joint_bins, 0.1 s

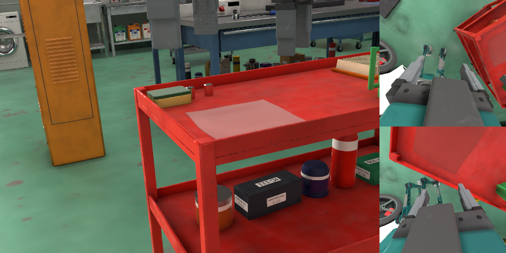R joints -3 114 8 117 114 -83 36, 343 -380 982, 0 0 -100, -13 -99 0, 74. L joints 114 0 -89 77 113 -96 79, 403 -74 1047, 0 0 -100, 0 -100 0, 94. Torso joints 123. Camera 215 338 1094, 40 -85 -33, -91 -40 -7

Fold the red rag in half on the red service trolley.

117 131 131 119 129 134 134 201 128 128 128 128 128 128 128 255 128
